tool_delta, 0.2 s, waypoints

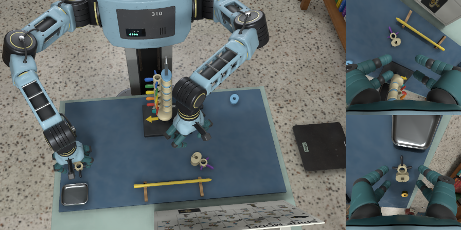R -305 1148 533, -3 99 10, -97 0 -25, 58, tips 19 -37 131, 19 37 131, -19 37 131, -19 -37 131. L 54 1035 564, 3 100 -4, -82 0 -57, 39, tips 19 28 112, 19 -28 112, -19 -28 112, -19 28 112. Base. Camera 1219, 1 85 53, 100 -1 0

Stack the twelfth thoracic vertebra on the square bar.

R500500500500500500500t500499500i500501500m500500500r500500500 L527473571500485468501t500500500i500500500m500500500r500501500 B500500500
